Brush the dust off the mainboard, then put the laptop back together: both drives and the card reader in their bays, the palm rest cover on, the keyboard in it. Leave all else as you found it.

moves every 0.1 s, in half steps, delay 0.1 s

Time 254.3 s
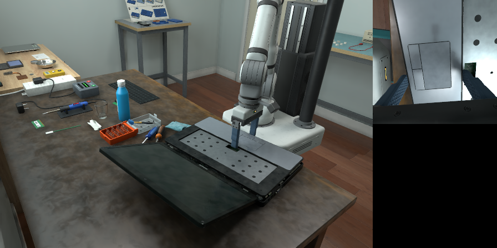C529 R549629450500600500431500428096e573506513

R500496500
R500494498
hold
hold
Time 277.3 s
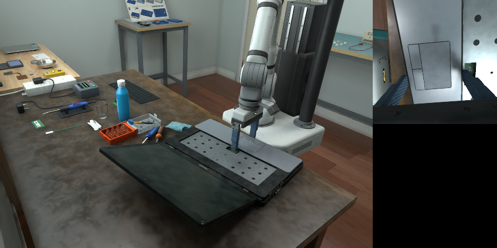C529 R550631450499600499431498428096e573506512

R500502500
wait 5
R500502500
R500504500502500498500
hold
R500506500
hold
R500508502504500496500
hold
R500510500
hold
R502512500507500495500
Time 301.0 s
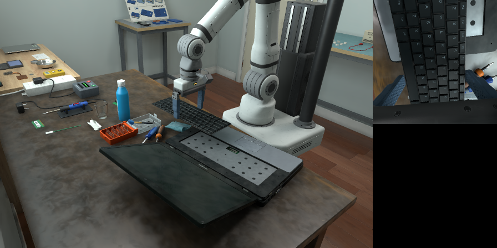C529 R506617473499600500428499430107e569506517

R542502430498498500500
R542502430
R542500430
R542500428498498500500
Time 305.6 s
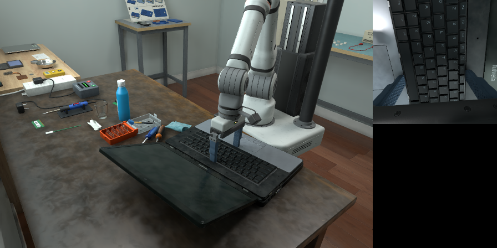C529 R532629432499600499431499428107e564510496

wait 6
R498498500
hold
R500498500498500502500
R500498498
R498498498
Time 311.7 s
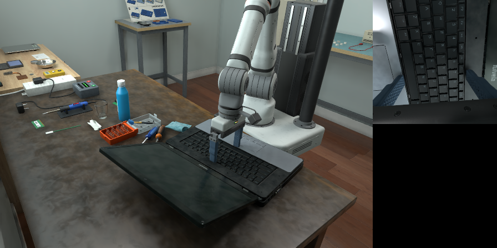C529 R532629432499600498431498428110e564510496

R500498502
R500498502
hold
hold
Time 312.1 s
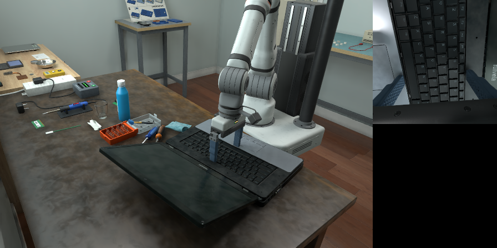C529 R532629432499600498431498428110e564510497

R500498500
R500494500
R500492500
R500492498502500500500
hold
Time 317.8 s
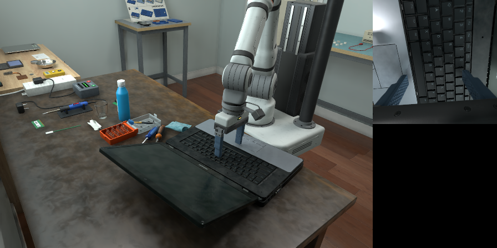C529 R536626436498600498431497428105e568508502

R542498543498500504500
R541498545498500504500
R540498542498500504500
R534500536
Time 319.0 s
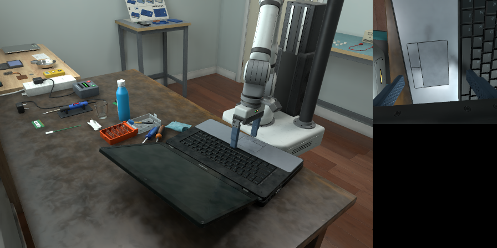C529 R550629450494600494431492428110e575506516

hold
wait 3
R498500498
R496500498
R496500496
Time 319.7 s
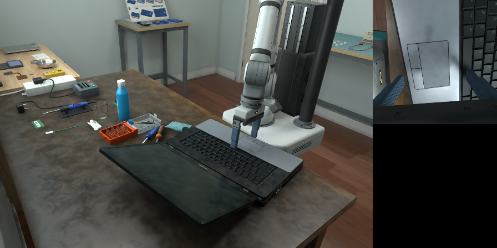C529 R550630450494600494431492428110e575506515

hold
R498500498
hold
hold
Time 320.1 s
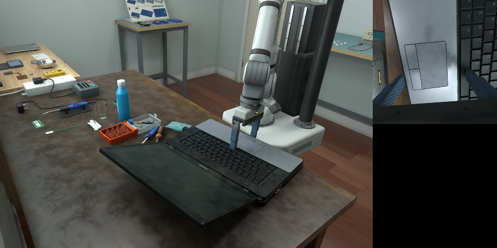C529 R549630449494600494431492428110e574506514

hold
R500498500
R498498498
hold
R498500498
hold
R496500498
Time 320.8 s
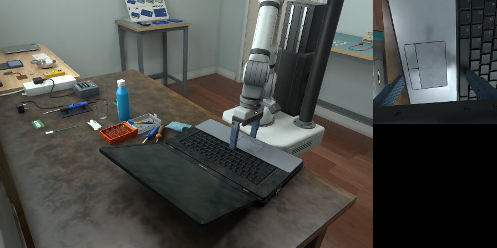C529 R549630449494600495431492428110e574506514

hold
R500500500500500500500
hold
hold
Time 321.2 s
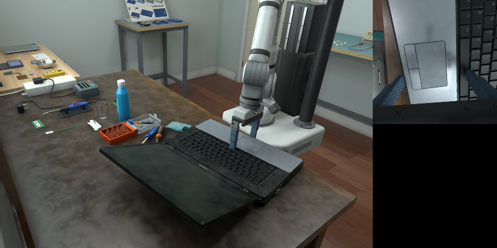C529 R549630449495600495431493428110e574506514

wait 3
R500498500
R502496502
R504492504
R505486507
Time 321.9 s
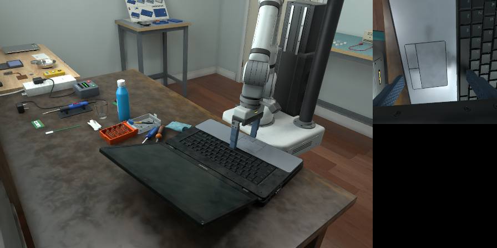C529 R549629449495600495431492428110e575506515

R507474507
R509464507
R507454509
R505446509
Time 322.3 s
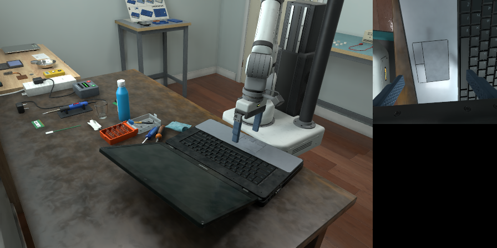C529 R551621451494600495431492428110e577505523

R507438509502500498500
R509436507504500496500
R509432507505500494500
R507430509505500494500
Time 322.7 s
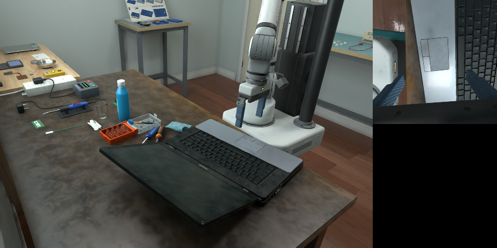C529 R553607452497600497431495428110e581506533

R507436511504500496500
R505448511504500496500
R505464507
R504476502
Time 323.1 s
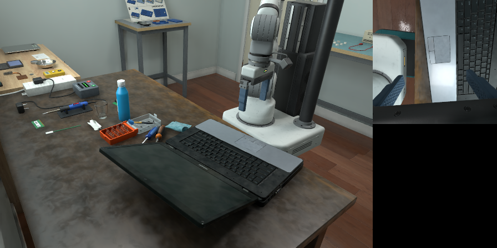C529 R554596455499600499430499428110e582506538

R502488500
hold
hold
hold
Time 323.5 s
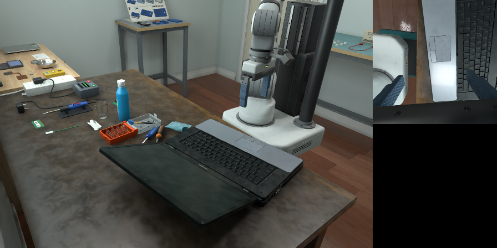C529 R554594455499600499430499428110e583507539

hold
hold
hold
hold
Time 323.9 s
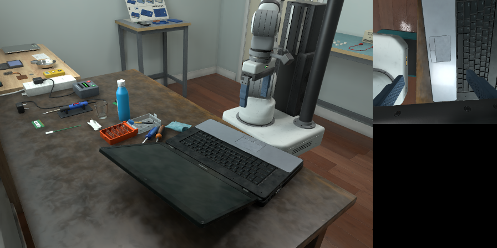C529 R554594455499600499430499428110e583507539

hold
hold
hold
hold
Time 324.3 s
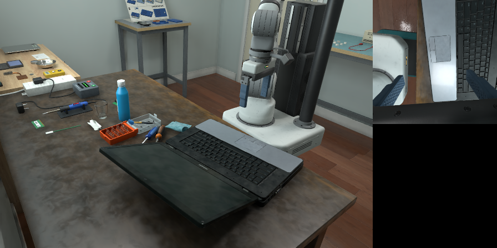C529 R554594455499600499430499428110e583507539

done
